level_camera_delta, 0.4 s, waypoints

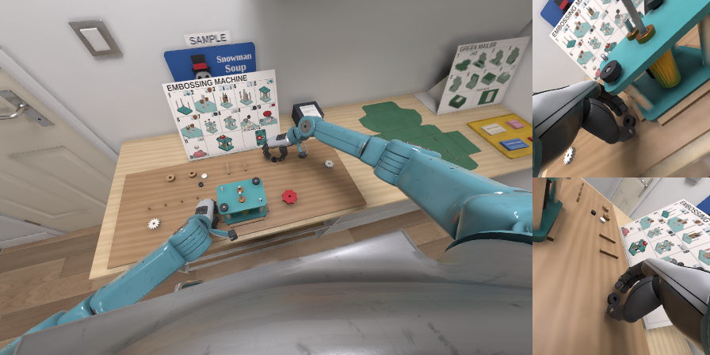R 35 589 473, -5 100 2, -94 -6 34, 34, tips 15 23 124, 24 71 125, 7 72 124. L -179 589 206, -1 100 5, 25 5 -97, 32, tips 16 -24 124, 23 -71 125, 7 -72 125. Base. Camera 624, 0 85 53, 100 0 0

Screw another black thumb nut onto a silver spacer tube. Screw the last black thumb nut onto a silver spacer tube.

R500509500500500500496t500501501i500499501m500498500 L500510501500500500501t499501500i500500500m499500500 B500500500
